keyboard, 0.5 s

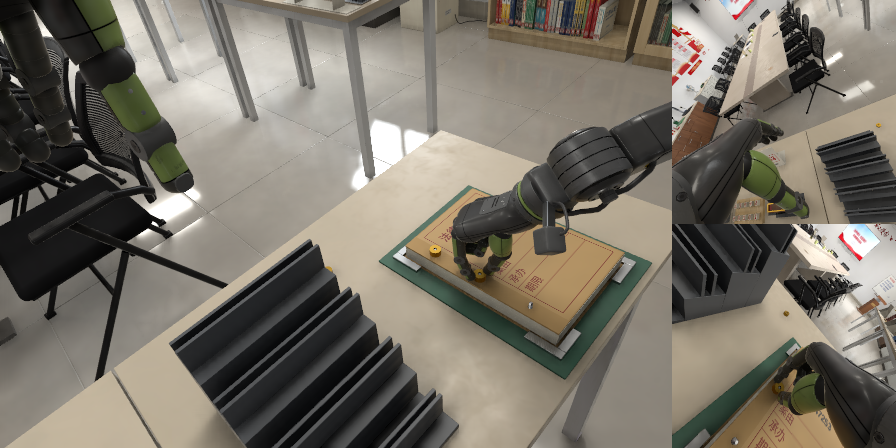R 122 520 447, 0 100 1, -89 0 46, 0, tips 6 36 124, 23 56 126, 6 45 70, -10 41 63, -21 40 56. L -151 117 218, 0 100 0, 84 0 -54, 96, tips 15 12 123, 21 -106 124, 4 -106 125, -13 -107 122, -28 -104 102. Camera 567, -11 66 74, 99 16 0

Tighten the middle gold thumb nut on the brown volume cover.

R> thumb 3 4 -3 index -2 -1 -1
